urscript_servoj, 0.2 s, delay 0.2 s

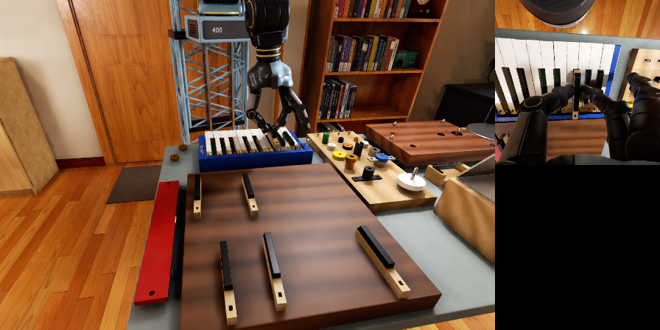R joints 14 40 8 131 1 10 -83, 531 -32 58, 0 9 -100, 26 96 9, 5, tips 0 -16 176, 30 95 176, 0 12 178, -30 95 176. Torso joints 580. Camera 1136 -387 337, -78 37 -51, 42 91 1
servoj([0.2479, 0.6976, 0.1412, 2.2789, 0.0114, 0.1775, -1.4553])
rq_move(246)
set_thumb([0.000, -0.016, 0.176])
set_index([0.030, 0.095, 0.176])
set_middle([0.000, 0.012, 0.178])
set_ring([-0.030, 0.095, 0.176])
set_torso([0.580])

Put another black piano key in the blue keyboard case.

servoj([0.2462, 0.7230, 0.1380, 2.2699, 0.0073, 0.1604, -1.4540])
rq_move(255)
set_thumb([0.000, -0.006, 0.171])
set_middle([0.000, -0.005, 0.171])
set_ring([-0.030, 0.094, 0.176])
